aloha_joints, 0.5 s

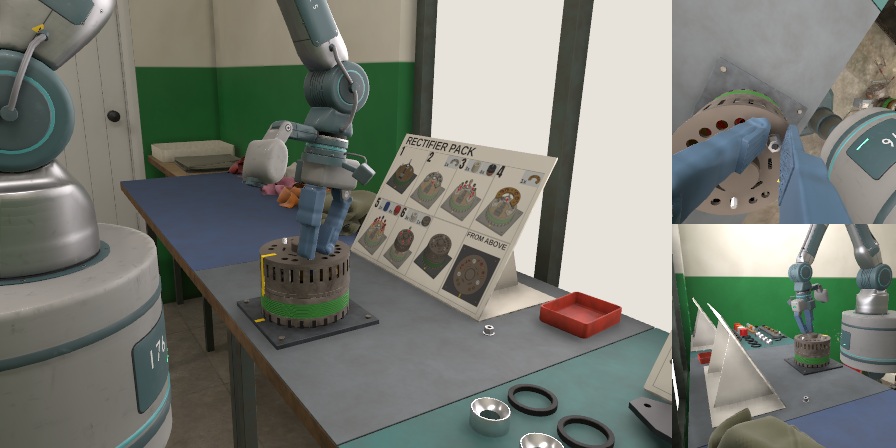R joints -25 28 126 -4 39 -98, 370 148 137, -18 -14 -97, -77 -59 23, 17. Torso joints 255. Camera 328 -632 399, 10 96 -27, 99 -11 0
[-0.443, 0.491, 2.203, -0.075, 0.673, -1.717, 0.19, 0.255]

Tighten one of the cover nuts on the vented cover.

[-0.477, 0.487, 2.213, -0.181, 0.648, -1.904, 0.19, 0.255]
